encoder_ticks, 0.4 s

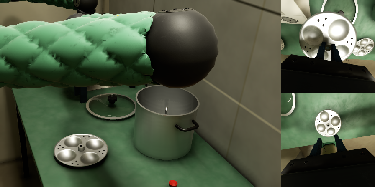R joints 108 46 -110 140 -87 76 -88, 487 -118 1002, 0 0 -100, 0 -100 0, 42. L joints 84 52 -82 126 -91 95 -117, 615 182 1012, 0 0 -100, -18 -98 0, 20. Torso joints 666. Base. Camera 190 -975 1485, 46 76 -46, 87 -48 7
3280,2568,802,3645,1057,2918,1047,42,3001,2641,1120,3483,1008,3132,717,20,666,0,0,2048

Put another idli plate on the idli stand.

3280,2568,802,3646,1056,2918,1047,42,3011,2531,1116,3413,1004,3135,725,0,666,0,0,2048
